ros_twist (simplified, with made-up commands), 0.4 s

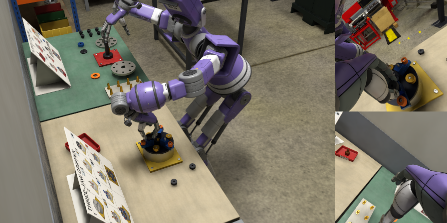R 422 -156 332, 0 0 -100, 100 0 0, 96, tips 15 -12 123, 21 106 124, 4 106 125, -13 107 122. L 484 355 124, 1 -1 -100, 100 -3 1, 18, tips 17 -30 124, 25 -63 125, 8 -63 125, -10 -43 56. Base. Camera 888 1447 1211, -32 -70 -64, -90 43 -2

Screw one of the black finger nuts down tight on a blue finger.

right_twist: {linear: {x: 0.000, y: 0.000, z: 0.000}, angular: {x: 0.00, y: 0.00, z: 0.00}}
right_gripper: {position: 0.096}
right_thumb: {thumb_x: 0.000, thumb_y: 0.000, thumb_z: 0.000}
right_index: {index_x: 0.000, index_y: 0.000, index_z: 0.000}
right_middle: {middle_x: 0.000, middle_y: 0.000, middle_z: 0.000}
right_ring: {ring_x: 0.000, ring_y: 0.000, ring_z: 0.000}
left_twist: {linear: {x: 0.000, y: 0.000, z: 0.000}, angular: {x: 0.00, y: 0.00, z: -0.13}}
left_gripper: {position: 0.003}
left_thumb: {thumb_x: -0.001, thumb_y: 0.006, thumb_z: 0.005}
left_index: {index_x: -0.001, index_y: -0.004, index_z: 0.002}
left_middle: {middle_x: 0.000, middle_y: 0.000, middle_z: 0.000}
left_ring: {ring_x: 0.000, ring_y: 0.000, ring_z: 0.000}
cmd_vel: {linear: {x: 0.000, y: 0.000}, angular: {z: 0.000}}
